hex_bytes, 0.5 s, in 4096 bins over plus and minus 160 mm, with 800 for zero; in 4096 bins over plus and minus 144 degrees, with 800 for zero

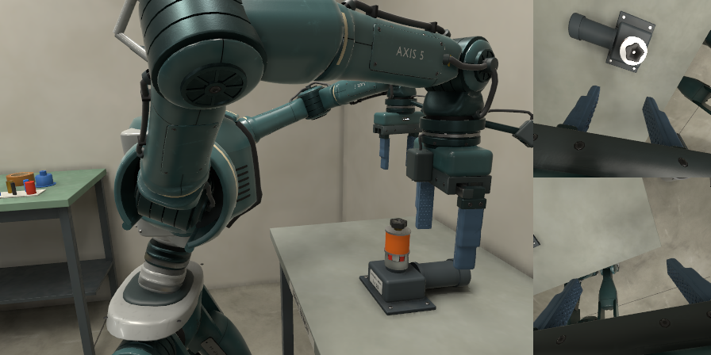R 216 200 452, 0 100 0, -2 0 -100, 110. L 306 201 893, -1 100 0, -97 -1 -24, 57. Base. Camera 523, -1 25 97, 100 3 0

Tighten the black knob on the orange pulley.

8008008008008008000007CA7EF7D58008008007C2800800800
